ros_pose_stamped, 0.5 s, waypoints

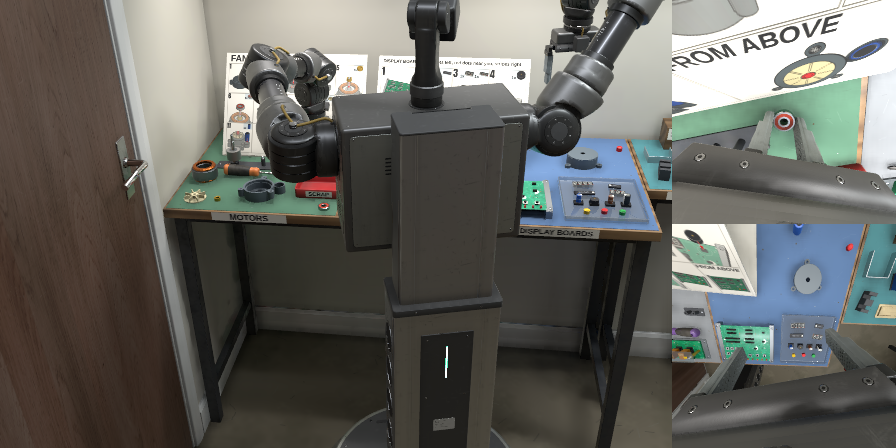R 441 -454 283, 0 0 -100, 0 -100 0, 110. L 643 187 16, 0 0 -100, -66 -75 0, 29. Base. Camera -1297 297 962, 86 -7 -51, -11 -99 -4
right_pose: {position: {x: 0.4409, y: -0.4537, z: 0.2829}, orientation: {x: -1.000, y: 0.000, z: 0.000, w: 0.000}}
right_gripper: {position: 0.1100}
left_pose: {position: {x: 0.6434, y: 0.1869, z: 0.0162}, orientation: {x: -0.935, y: 0.355, z: -0.001, w: 0.002}}
left_gripper: {position: 0.0291}
base: {forward: 0.0000, left: 0.0000, turn_left: 0.000}

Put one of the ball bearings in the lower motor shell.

right_pose: {position: {x: 0.4411, y: -0.4539, z: 0.2827}, orientation: {x: -1.000, y: 0.000, z: 0.000, w: 0.000}}
left_pose: {position: {x: 0.6266, y: 0.2040, z: 0.0473}, orientation: {x: -0.935, y: 0.355, z: 0.000, w: 0.001}}
left_gripper: {position: 0.0230}
